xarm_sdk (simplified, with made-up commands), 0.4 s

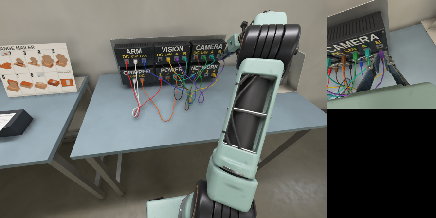R 726 -335 216, 67 1 -74, 1 -100 0, 16. Base. Head -8 45. Camera 0 124 558, 70 -10 -71, -14 -99 0
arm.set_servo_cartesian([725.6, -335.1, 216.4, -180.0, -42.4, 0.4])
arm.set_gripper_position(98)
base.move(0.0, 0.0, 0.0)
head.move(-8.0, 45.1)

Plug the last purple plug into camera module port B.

arm.set_servo_cartesian([745.2, -335.2, 216.2, -179.9, -42.0, 0.7])
arm.set_gripper_position(0)
head.move(-8.0, 45.2)
